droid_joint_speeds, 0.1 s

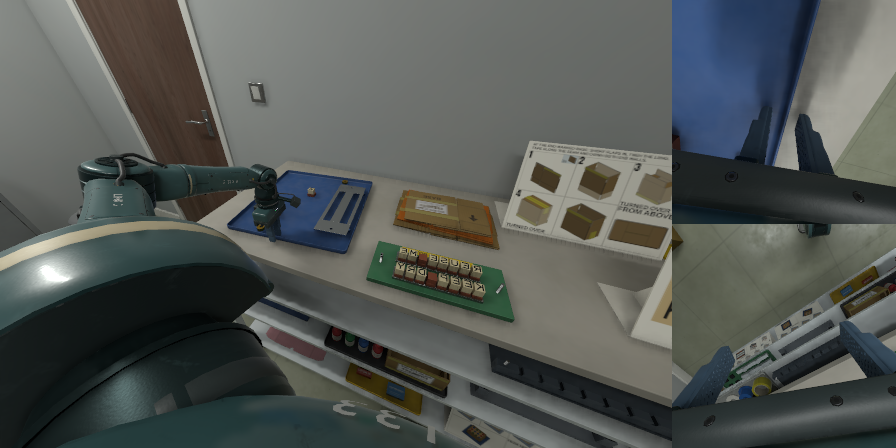R joints -4 110 28 126 -61 96 -137, 306 -329 1148, 0 0 -100, 0 100 0, 110. L joints 61 87 -81 79 -87 71 -71, 358 598 882, 0 0 -100, -89 -45 1, 26. Torso joints 429. Base. Head 44 38. Camera 92 60 1369, 57 55 -61, 70 -72 0

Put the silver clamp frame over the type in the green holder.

[0.00, 0.00, 0.00, 0.00, 0.00, 0.00, 0.00, 0.00, 0.00, 0.00, 0.00, 0.00, 0.00, 0.00, 0.00, 0.77, 0.000, 0.000, 0.000, 0.00, 0.00, 0.00]
